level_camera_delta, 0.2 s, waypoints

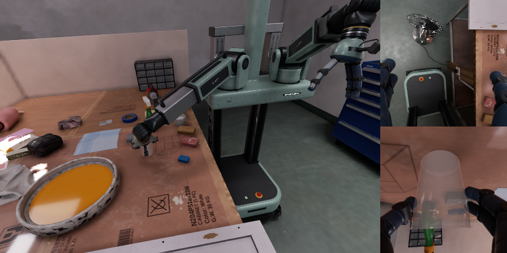R -269 528 737, -24 71 66, -94 0 -34, 66, tips 0 -46 145, 12 36 146, -12 37 146. L 447 200 528, -21 94 -26, -97 -24 -6, 126, tips 0 75 145, 12 -74 147, -12 -74 147. Camera 601, -3 51 86, 100 5 0

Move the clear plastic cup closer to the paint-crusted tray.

R500500500500500500485t500502500i500498500m500498500 L500500500
